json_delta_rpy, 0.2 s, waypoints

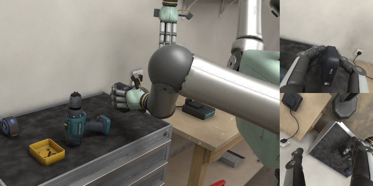R 346 -426 333, 0 0 -100, 0 100 0, 126, tips 0 -75 145, 23 74 147, 0 74 147, -23 74 147. L 514 -284 162, 63 -77 -11, -74 -64 21, 42, tips 0 34 144, 23 -11 147, 0 -26 148, -23 -31 146. Camera 501 738 559, -6 -93 -36, -100 3 9

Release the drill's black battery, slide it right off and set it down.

{"right": {"position": {"x": 0.8, "y": 0.7, "z": -0.1}, "rotation": {"roll": -0.1, "pitch": -0.1, "yaw": 0.0}}, "left": {"position": {"x": -17.4, "y": -17.1, "z": -18.9}, "rotation": {"roll": 2.0, "pitch": -1.8, "yaw": 0.0}, "grip": 0.22, "thumb": {"thumb_x": 0.0, "thumb_y": -9.9, "thumb_z": -2.0}, "index": {"index_x": 0.0, "index_y": 6.2, "index_z": -2.1}, "middle": {"middle_x": 0.0, "middle_y": 10.6, "middle_z": -2.4}, "ring": {"ring_x": 0.0, "ring_y": 0.3, "ring_z": 0.0}}}
